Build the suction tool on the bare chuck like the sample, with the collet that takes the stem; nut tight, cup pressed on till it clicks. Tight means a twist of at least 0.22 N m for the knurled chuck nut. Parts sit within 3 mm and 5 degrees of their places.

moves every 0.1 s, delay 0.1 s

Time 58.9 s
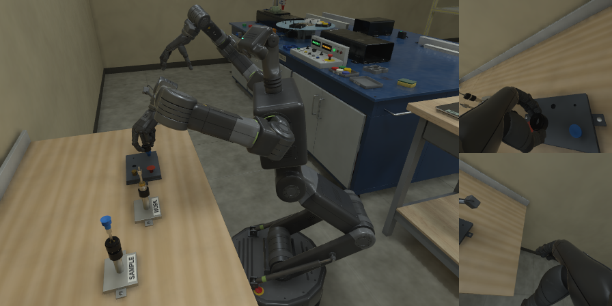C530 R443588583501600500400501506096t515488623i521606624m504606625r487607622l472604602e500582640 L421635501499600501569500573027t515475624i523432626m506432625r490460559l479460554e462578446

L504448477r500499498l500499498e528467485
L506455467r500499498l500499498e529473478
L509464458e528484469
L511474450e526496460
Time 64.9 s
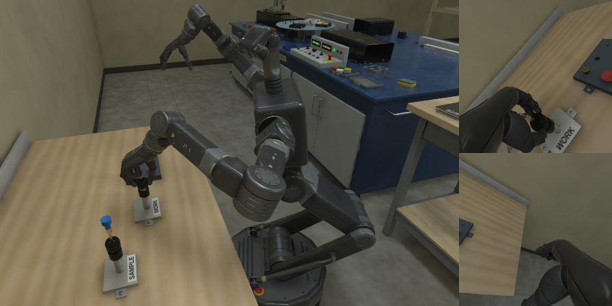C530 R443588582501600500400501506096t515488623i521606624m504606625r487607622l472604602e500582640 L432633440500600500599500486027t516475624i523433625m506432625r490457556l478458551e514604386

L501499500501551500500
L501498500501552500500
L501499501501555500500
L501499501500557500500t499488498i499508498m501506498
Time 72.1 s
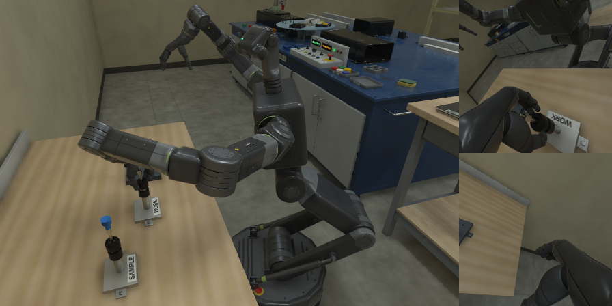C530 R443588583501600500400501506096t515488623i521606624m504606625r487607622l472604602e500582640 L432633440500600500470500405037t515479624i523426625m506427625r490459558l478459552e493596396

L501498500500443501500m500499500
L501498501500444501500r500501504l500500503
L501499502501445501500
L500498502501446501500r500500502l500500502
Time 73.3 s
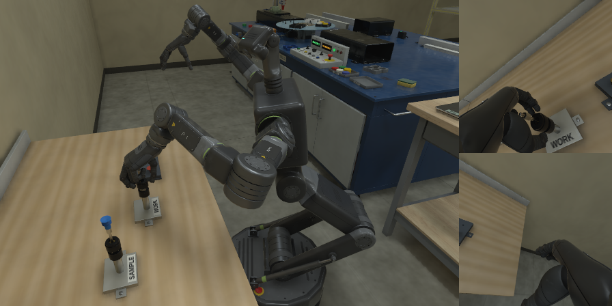C530 R443588582501600500400501506096t515488623i521606624m504606625r487607622l472604602e500582640 L432633440499600501590500543040t515481624i523426625m506426625r490460566l478461559e506595390

L501499500500442499500t500497500i500503500m500504500e459467535
L502500501500441499500t500496500i500501500m500502500
L502499501499448499500t500500501m500501500e470474535
L502499501499469498500t500499500i500501500m500501500
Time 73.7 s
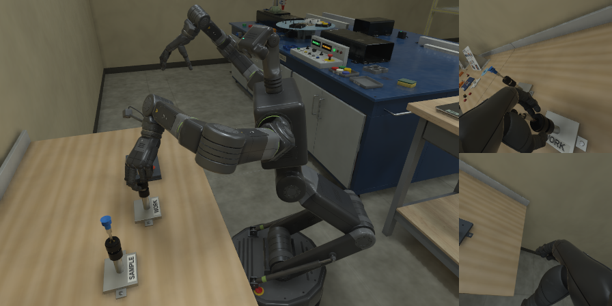C530 R443588583501600500400501506096t515488623i521606624m504606625r487607622l472604602e500582640 L432633440498600501530499595035t515478624i523428625m506428625r490460566l478461559e490582403

Lt501494499i500504500m500504499r500500499l501500499
Lt500499500i500499500m500499500r499500500l501500500
Lt500496500i500501500m500501500
Lt500491498i500503499m500503499r500500498l500500498
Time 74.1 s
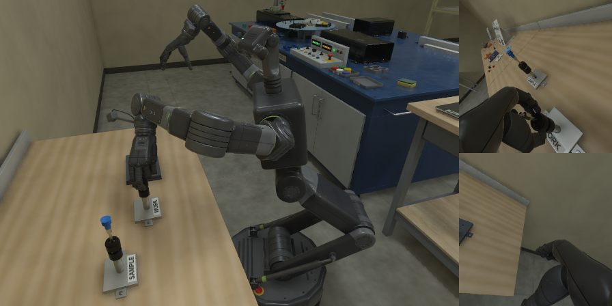C530 R443588583501600500400501506096t515488623i521606624m504606625r487607622l472604602e500582640 L432633440499600500503500600031t515476624i523429625m506430625r490460565l479461559e486578409

L500500500t501487497i500506499m500506499r500500497
Ll501500497
Lt501489497i500505499m500505499r500500497l501499498
L501499499500503501500r500500497l501499498
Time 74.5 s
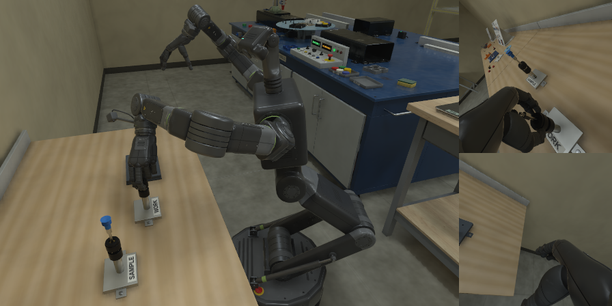C530 R443588583501600500400501507096t515488623i521606624m504606625r487607622l472604602e500583640 L432633440500600500503500600028t515474624i524431625m506431625r490460563l479461557e486578409

L501500499500512501500t502488497i499505499l500500498
L500499499501531500500r500500497l500500498e518506483
L500499499501547500500
L501499499500556501500r500499497l500499498
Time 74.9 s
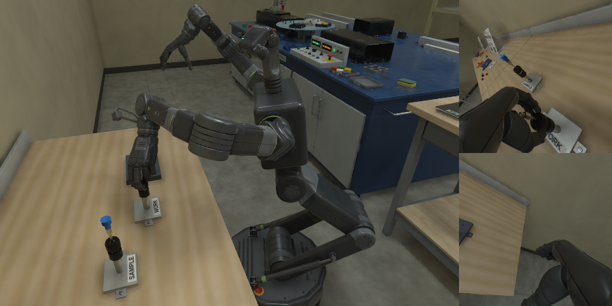C530 R443588583501600500400501506096t515488623i521606624m504606625r487607622l472604602e500582640 L432633440500600500523500597027t515474624i523431625m506432625r490460560l479460554e490579406

L501500500500558501500
L500500500500557500500
L500499500500556500500t500488498r500499499l500499499
L500499501500556501500
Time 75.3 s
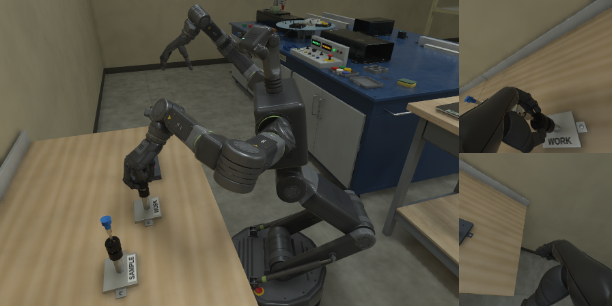C530 R443588582501600500400501506096t515488623i521606624m504606625r487607622l472604602e499582640 L432633440500600501585499552027t516474624i523431625m506432625r490459557l478459552e504591392

L501500501500555501500
L501500501500553501500t501488497r500498499
L501500501500553501500
L501500501500552500500
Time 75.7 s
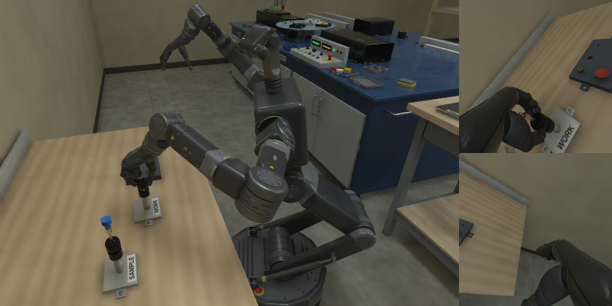C530 R443588582501600500400501506096t515488623i521606624m504606625r487607622l472604602e500582640 L432633440500600500599500487027t515474624i523431625m506432625r490458556l478458551e515604386

L501499501500553500500
L501499501500554500500e481487507
L501499502500555500500
L501499502500557501500
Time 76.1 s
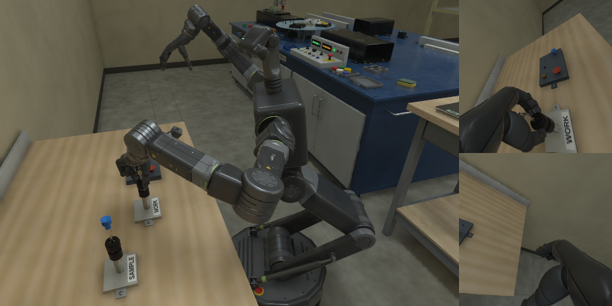C530 R443588582501600500400501507096t515488623i521606624m504606625r487607622l472604602e500583640 L432633439500600500564500423027t515473624i523431625m506432625r490457556l478458551e511603387

L501499502500557501500e458483520
L502499501500557500500
L502499501499557500500t500490498i500505499e455485528
L502499502500542500500t500496499i500502499m500502499
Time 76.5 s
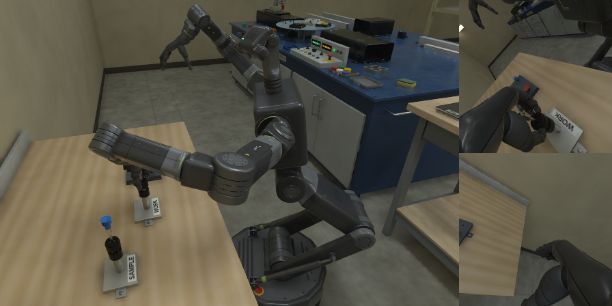C530 R443588582501600500400501506096t515488623i521606624m504606625r487607622l472604602e500582640 L431633440500600501491501400027t515473624i523431625m506432625r490457556l478458551e496596395

Lt501500500i500499500m500499500
Lt500501500
L502499500499500500500i500498500m500498500
Lt500501500i500497500m500497500
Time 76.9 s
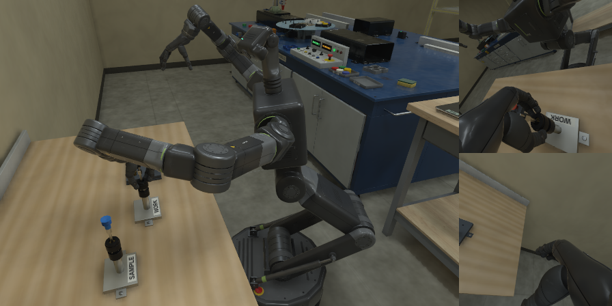C530 R443588582501600500400501506096t515488623i521606624m504606625r487607622l472604602e500582640 L432633440500600501447501415030t515476624i523430625m506431625r490457556l478458551e488594400

Lt500503500i500496500m500496500
Li500498500
L501499500500493500500t500503500r500501501l500500501
L502499500500473500500m500499500r500502504l501502503
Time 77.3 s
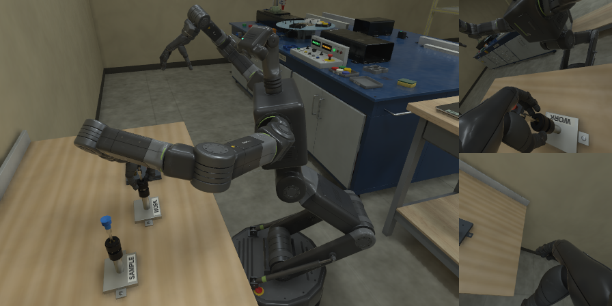C530 R443588583501600500400501507096t515488623i521606624m504606625r487607622l472604602e500583640 L432633440500600501447501415036t515478624i523427625m506428625r490457556l478458551e488594400

L502499500500454500500r500501503l500501503e536509477
L502498500500444500500i500499501r500501506l500502505
L501498500500443500500l500501503
L501498501500443500500l500500503
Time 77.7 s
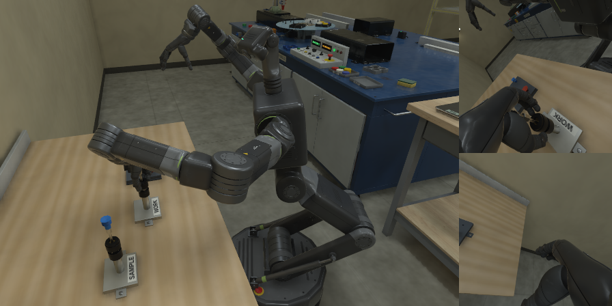C530 R443588582501600500400501506096t515488623i521606624m504606625r487607622l472604602e500583640 L432633440500600500488500401039t515480624i523426625m506426625r490458559l478460554e500598392

L500498501500444501500m500499501r500500502l501500502e535513487
L500498501501446501500r500500502
L501498501501447501500
L502499501500449501500r500501502l500500501
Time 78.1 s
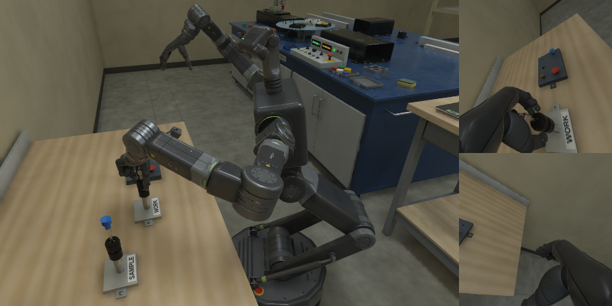C530 R443588582501600500400501506096t515488623i521606624m504606625r487607622l472604602e499582640 L432633440501600500563499422040t515480624i523425626m506426625r490459564l479460558e513603386

L501498502500450500500
L500498501500448500500
L500498501500446500500
L500498501500445500500
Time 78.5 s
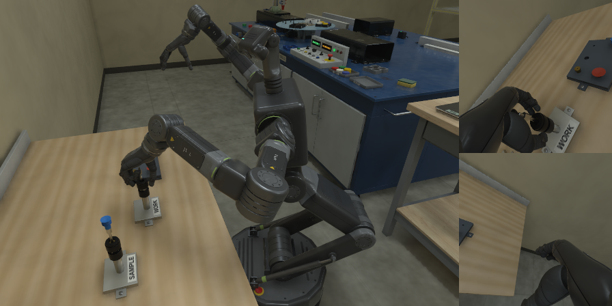C530 R443588582501600500400501506096t515488623i521606624m504606625r487607622l472604602e499582640 L432633440500600501600500492040t515480624i523425626m506425626r491460566l479461559e514603386

L500499501500444500500
L501499501500443499500e460462527
L501499501499442499500
L501498500499442499500t500499500i500502500m500501500e459468536
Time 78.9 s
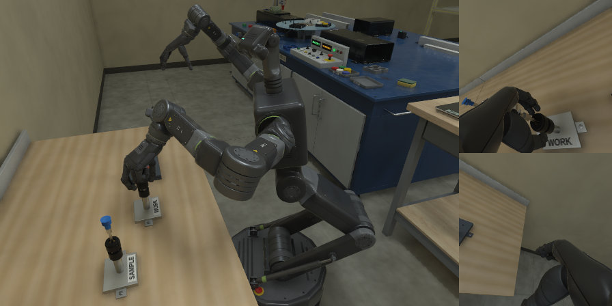C530 R443588582501600500400501506096t515488623i521606624m504606625r487607622l472604602e499582640 L432633440499600502582500557040t515480624i523425626m506425626r491460566l479461559e501591394

L501500501499442499500t500494499i500504499m500504499r500499499l500500499e465469537
L502499500500454499500t500498500i500503500m500503500r499500500l500501500e476474531
L502498500499475499500t500497500i500502500m500502500
L502498500500493499500t501493499i500504499m500504499r500500498l500500499
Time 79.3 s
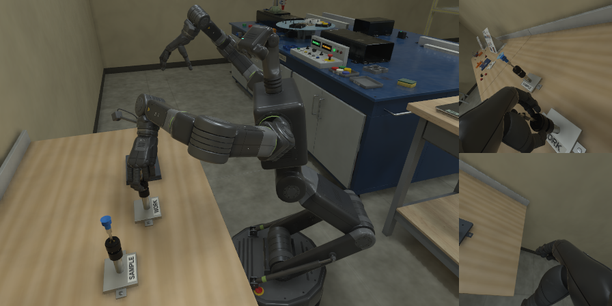C530 R443588583501600500400501506096t515488623i521606624m504606625r487607622l472604602e500582640 L432633440499600500509500600033t515477624i523429625m506428625r490460566l478461559e487579407

Lt500500501i501500500m500501500r500499500l501500500
Lt500502500i500505500m500505500
L501500500i500499500m500509500r500500501
L501500500500502500500t500496500i500501500m500501500
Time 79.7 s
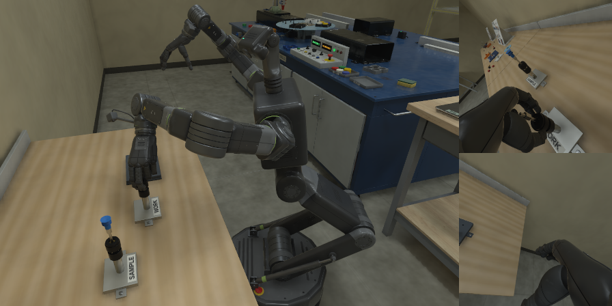C530 R443588583501600500400501506096t515488623i521606624m504606625r487607622l472604602e500582640 L432633440499600500503500600031t515477625i524431625m506431625r490459566l479461559e486578409

L501500500500504500500t500490498i500502499m500501498r500500498l500499499
L500500501500517500500t501486497i499505499m500503498r500500497l500500497
L500500500500536500500t501489497r500500497
L501499499500551501500i499505499m500505499r500500497l501500497e533517469
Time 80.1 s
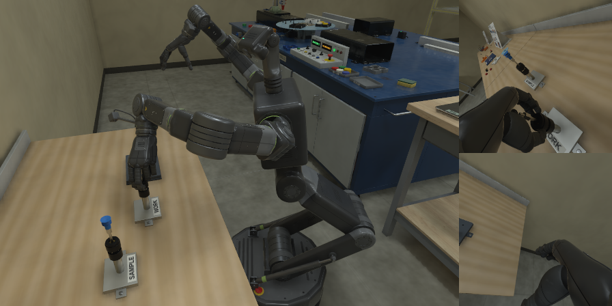C530 R443588583501600500400501506096t515488623i521606624m504606625r487607622l472604602e500582640 L432633440500600500513500599027t515474624i524431625m506432625r490460564l479461558e488579407

L501499499500556501500t501489498i500506499m500506498r500500497
L501500500500557500500r500500497l501499498
L501499500500557500500t500488497r500500497l500500498
L501499501500556501500l500500498
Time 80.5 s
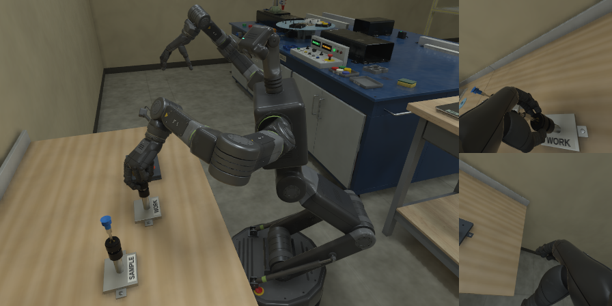C530 R443588583501600500400501506096t515488623i521606624m504606625r487607622l472604602e500582640 L432633440500600501578500563027t516474624i524432625m506433625r490460561l479460555e502589394

L501500501500555501500r500499497l500499498
L501500501500555500500
L501499501500553500500
L501499501500552501500r499499499l500499499
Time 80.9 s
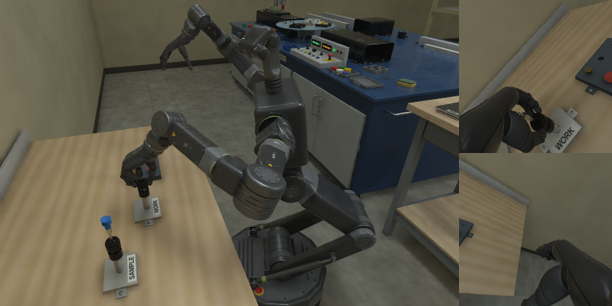C530 R443588582501600500400501506096t515488623i521606624m504606625r487607622l472604602e500582640 L432633440500600501599500490026t516474624i524432625m506433625r490459557l479459552e514603386

L501499501500552501500
L501499501500552501500
L501499501500554500500r500498499e478486508
L501499501500556500500
